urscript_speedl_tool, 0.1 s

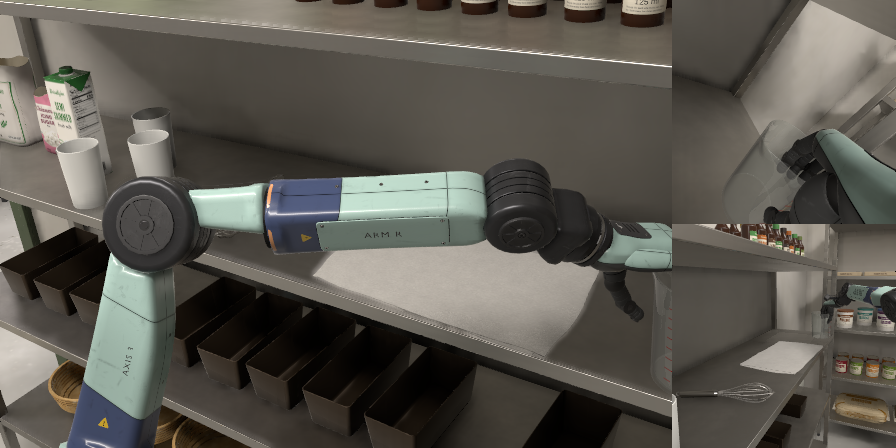R 332 522 757, 34 94 5, 93 -34 13, 39, tips 15 19 124, 21 73 126, 4 74 125, -12 74 122, -28 77 109. Camera 640, -4 46 89, 100 8 0

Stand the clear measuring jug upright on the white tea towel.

speedl(in_tool([0.000, 0.000, 0.000, 0.00, 0.00, 0.00]), a=5)
rq_move(171)
set_thumb([0.000, 0.000, 0.000])
set_index([0.000, -0.016, 0.000])
set_middle([0.000, -0.012, 0.000])
set_ring([0.000, -0.013, 0.000])
set_little([0.000, 0.012, 0.000])
